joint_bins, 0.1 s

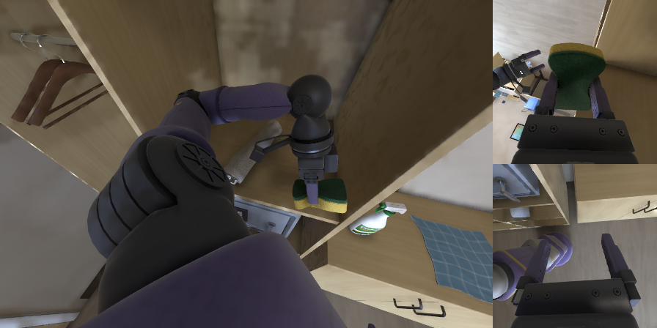R joints 78 63 -131 128 2 -33 -113, 272 -124 1202, 46 42 -78, 72 -69 6, 68. L joints 38 70 -28 135 96 -87 11, 251 155 1368, 6 -40 -91, 73 65 -23, 40. Torso joints 740. Head 62 51. Camera 51 68 1659, 30 56 -77, 88 -48 0

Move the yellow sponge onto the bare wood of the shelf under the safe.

128 128 128 128 128 128 128 255 120 120 117 130 117 130 125 138 128 128 128
